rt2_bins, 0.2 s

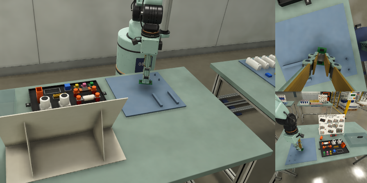R 570 -203 870, 1 2 -100, -91 41 0, 23. Base. Camera 1671 -789 1617, -74 37 -56, 38 92 10

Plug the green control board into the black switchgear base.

0 121 92 132 128 128 138 255 128 128 128
